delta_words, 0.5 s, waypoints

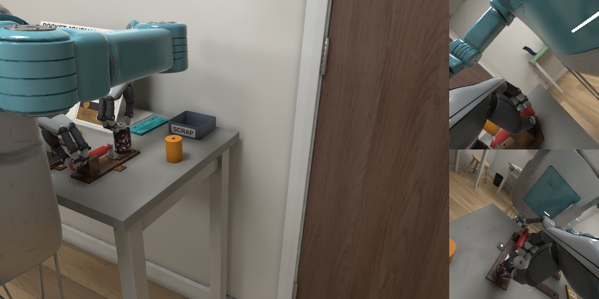R -257 387 913, 0 100 0, -56 0 -83, 29, tips 15 24 124, 24 68 126, 7 67 125. L -333 427 781, 35 92 -19, -80 40 45, 17, tips 15 -31 124, 24 -63 126, 6 -64 125. Base. Camera 1277, 1 45 89, 100 -1 0

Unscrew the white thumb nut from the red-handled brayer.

R right 1 cw 62 open 5t500498500i500504500m500505500 L up 1 close 16t501486496i499510497m500505498 B500500500
